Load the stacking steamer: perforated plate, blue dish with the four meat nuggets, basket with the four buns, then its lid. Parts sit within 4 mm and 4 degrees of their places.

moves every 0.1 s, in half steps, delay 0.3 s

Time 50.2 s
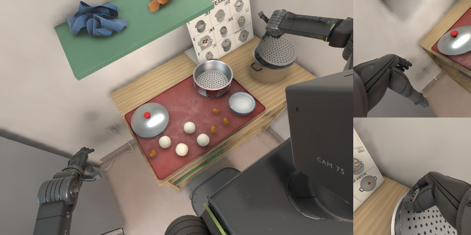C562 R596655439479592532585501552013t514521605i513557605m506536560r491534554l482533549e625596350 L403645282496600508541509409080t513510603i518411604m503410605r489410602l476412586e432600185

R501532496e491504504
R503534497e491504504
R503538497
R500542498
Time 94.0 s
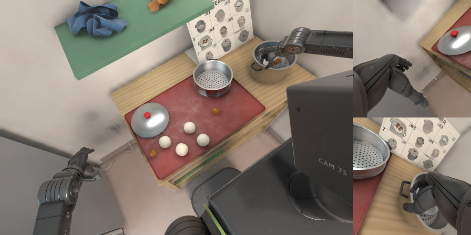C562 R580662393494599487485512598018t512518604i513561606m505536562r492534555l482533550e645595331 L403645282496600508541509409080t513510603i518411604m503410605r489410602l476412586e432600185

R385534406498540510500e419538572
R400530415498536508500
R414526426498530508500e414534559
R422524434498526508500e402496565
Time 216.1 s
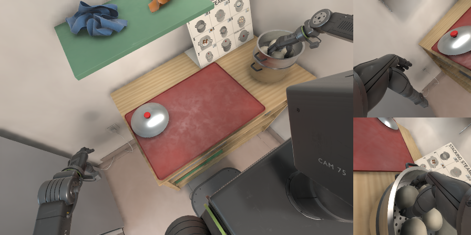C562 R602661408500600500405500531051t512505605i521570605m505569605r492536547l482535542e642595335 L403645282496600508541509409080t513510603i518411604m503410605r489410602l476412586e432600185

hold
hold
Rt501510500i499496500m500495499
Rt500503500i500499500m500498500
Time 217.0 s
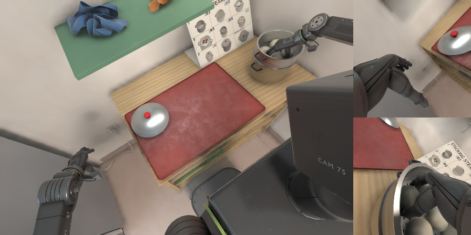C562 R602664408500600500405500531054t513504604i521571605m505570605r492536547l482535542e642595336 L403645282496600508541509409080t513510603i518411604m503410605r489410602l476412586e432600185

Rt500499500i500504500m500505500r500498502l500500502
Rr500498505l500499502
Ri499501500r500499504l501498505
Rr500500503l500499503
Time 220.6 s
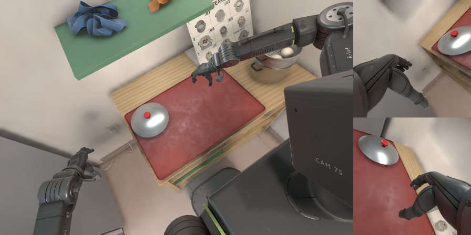C562 R503658373501600499409501540062t513502604i520576605m505576605r492534555l482533550e596589361 L403645282496600508541509409080t513510603i518411604m503410605r489410602l476412586e432600185

R356528448502506502500e353530480
R356528446 Le500500500
R356528446502504502500
R360530447502504502500
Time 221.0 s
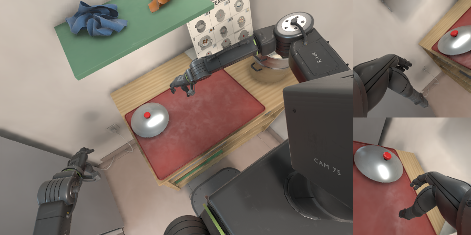C562 R477664363501600499410501543062t513502604i520576605m505576605r492534555l482533550e570594361 L403645282496600508541509409080t513510603i518411604m503410605r489410602l476412586e432600184

R371526454502504502500
R386522459502504502500
R409518466
R432512473502504502500
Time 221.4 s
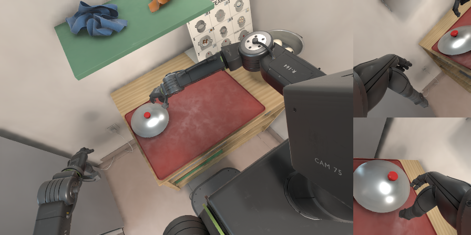C562 R452669354501600499411501545062t513502604i520576605m505576605r492534555l482533550e545601351 L403646282497600508541509409080t513510603i518411604m503410605r489410602l476412586e432601184

R460508485
hold
R498500500502500500500
hold
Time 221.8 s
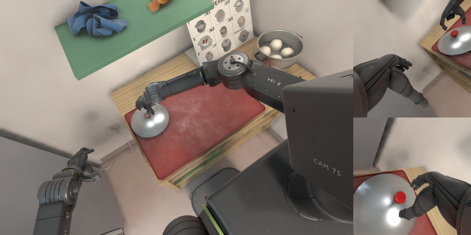C562 R438671349500600499412501547062t513502604i520576605m505576605r492534555l482533550e532606341 L403646282497600508541509409080t513510603i518411604m503410605r489410602l476412586e432601184

hold
R504520499t500503500i500497500m500497500e504530493
R506540499t500505500i500494500m500495500e503548488
R506552499t500505500i500495500e502558482
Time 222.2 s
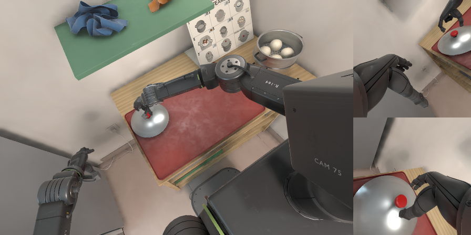C562 R438672349500600500412500547062t513502604i520576605m505576605r492534555l482533550e531606340 L403645282497600508541509409080t513510603i518411604m503410605r489410602l476412586e432601184

R504548499t500505500m500498500e498550479
R504532499t501518499i499491500m500492499r500500498l500500498e497534485
Rt500505500i500497500m500497500r499500500l500500499
Rt500498500i500501500m500500501r500500501
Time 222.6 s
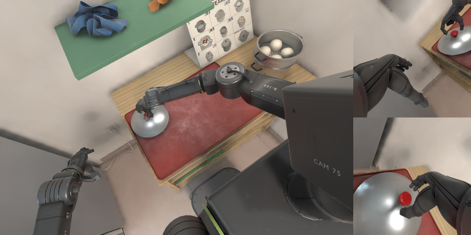C562 R438679349500600500411500547052t513507604i520571605m505571605r492534555l482533550e532614338 L403645282497600508541509409080t513510603i518411604m503410605r489410602l476412586e432601184

Rm500504501l500500501
Rr500500501
hold
R502498498
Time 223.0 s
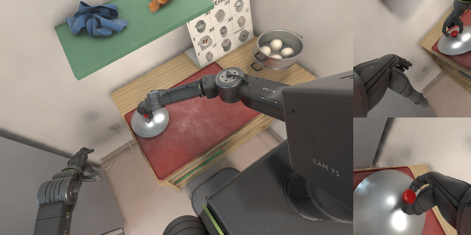C562 R438681349500600500412500547047t513510605i520569605m505570606r492534556l482533549e532616337 L403645282497600508541509409080t513510603i518411604m503410605r489410602l476412586e432601184

Rt500506500i500495500m500495500
hold
Ri500495500m500495500
Rt500504500i500495500m500494500
Rt500504500i500495500m500494500
Ri500495500m500494500
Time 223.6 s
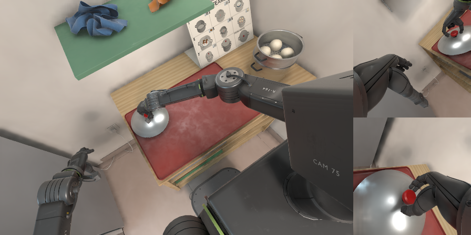C562 R438681349500600500412500547041t513513605i520566605m505567606r492534556l482533550e532616337 L403646282497600508541509409080t513510603i518411604m503410605r489410602l476412586e432601184

Rt500504500i500495500m500494500
Rt500504500i500495500m500494500
Rt500499500i501500500m500494500
Rt500508498i500497499m500496498r500500499l500500499
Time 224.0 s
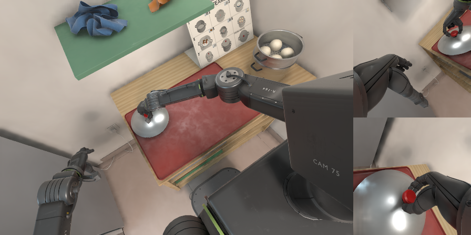C562 R438681349500600500412500547032t513516605i520561605m505560606r492534556l482533550e532616337 L403646282497600508541509409080t513510603i518411604m503410605r489410602l476412586e432601184

Rt501517496i499493498m500493496r500500497l500500498
Rt501522494i499491498m500492496
Rt501516496i499493498m500493497l501500498
Rt501516496i499492498m500492497r500500498l501501498
Rt501516496r500500498
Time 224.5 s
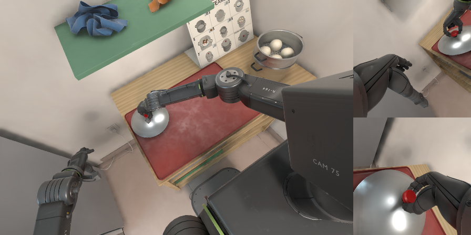C562 R438681349500600500412500547027t513518604i520559605m505558605r492534553l482533548e532617337 L403646282497600508541509409080t513510603i518411604m503410605r489410602l476412586e432601184

Rt501517496m499491497r500500498l500500498
Rr500500498l500500498
Rt502518495r500500498
Ri499491498r500500498l500500498
Rt502519495r500501498
R506496499m500490497l500501498
Rt502519495
Rt502520495i498490498r500501499
Rm500490496
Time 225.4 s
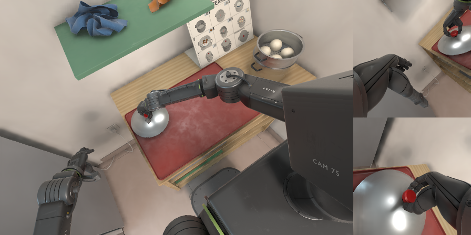C562 R438681349500600500412500547027t513519604i521559605m505558605r492534549l482534544e532616337 L403646282497600508541509409080t513510603i518411604m503410605r489410602l476412586e432601184

hold
Rt502521494m500489496r499501499
R504494499t502522494i499489497
R504476499t502522493e503498503
R502454498e507494508
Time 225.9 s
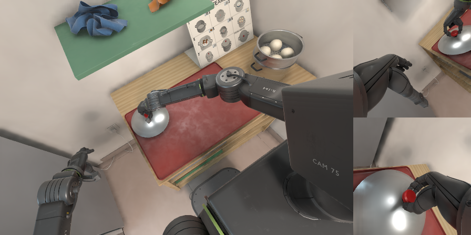C562 R438681349500600500412500547027t513519604i520559605m505557605r492535548l482535543e532616338 L403646282497600508541509409080t513510603i518411604m503410605r489410602l476412586e432601184

R502438498
R502436498
R504454501
R504476499
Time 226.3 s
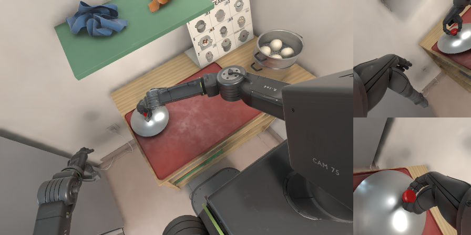C562 R438675349500600500412500547027t513519604i521559605m505558606r491536547l482535543e534615339 L403646282497600508541509409080t513510603i518411604m503410605r489410602l476412586e432601184

hold
hold
hold
R521490507500502500500
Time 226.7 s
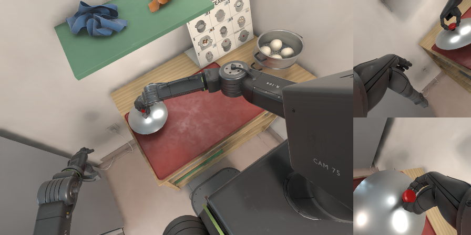C562 R439670349500600500412500547027t513519604i521559605m505558606r491536547l482535543e534613341 L403646282497600508541509409080t513510603i518411604m503410605r489410602l476412586e432601184

R542484515500504500500
R564476526500506500500
R581472532500506500500
R600466540500508500500e588480558
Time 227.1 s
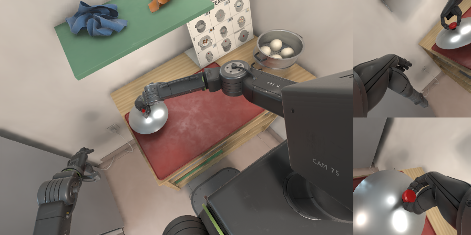C562 R441669350500600500412500548027t513519604i521559605m505558606r491536547l482535543e537613343 L403646282497600508541509409080t513510603i518411604m503410605r489410602l476412586e432601184

R613462545500510500500e604478557
R622460549498510500500e609474552
R626460550498510500500e617476544
R628458552498510500500e619476534
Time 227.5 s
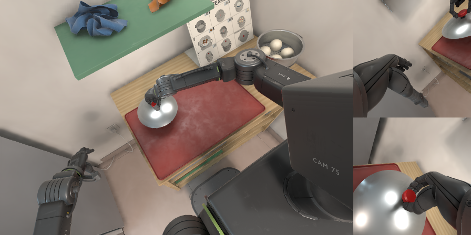C562 R457664357499600501414499552027t513519604i521559605m505558606r491536547l482535543e553610353 L403646282497600508541509409080t513510603i518411604m503410605r489410602l476412586e432601184

R628456552500512498500e622476524
R628458552500512498500e617474515
R628458550498512498500e617472507
R628458550498510500500e617470499
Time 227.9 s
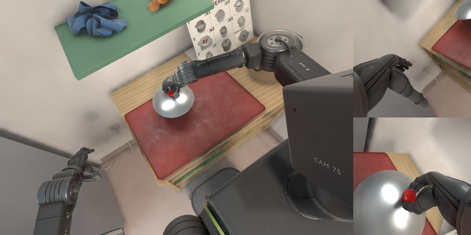C562 R479657366499600501418499557026t513519604i521559605m505558606r491536547l482535543e574606360 L403645282497600508541509409080t513510603i518411604m503410605r489410602l476412586e432601184

R628458552498510500500
R628458552498510500500
R628458552500512498500
R628458552500512498500
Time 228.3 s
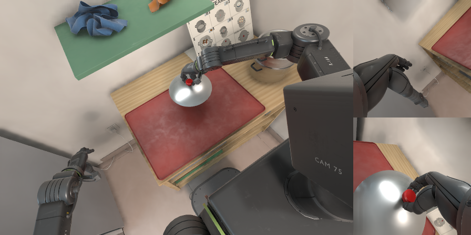C562 R500650376499600500422499563026t513519604i521559605m505558606r491536547l482535543e596601361 L403646282497600508541509409080t513510603i518411604m503410605r489410602l476412586e432601184

R628458552500512498500
R628456552498512500500e598474456
R628456552498510500500
R628458550500510500500
